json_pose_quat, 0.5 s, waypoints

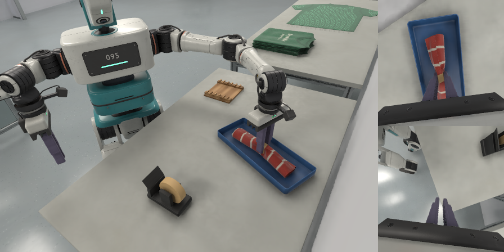R 437 -244 128, 9 1 -100, 99 11 9, 12. L 587 397 33, 0 0 -100, 20 -98 0, 18. Base. Camera 1096 -23 659, -74 23 -63, 36 93 -8
{"right": {"position": [0.437, -0.244, 0.128], "rotation": [0.029, 0.668, 0.743, 0.034], "gripper": 0.012}, "left": {"position": [0.587, 0.397, 0.033], "rotation": [0.000, 0.995, 0.102, 0.001], "gripper": 0.018}, "base": [0.000, 0.000, 0.000]}

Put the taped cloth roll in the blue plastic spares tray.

{"left": {"position": [0.588, 0.397, 0.034], "gripper": 0.033}}
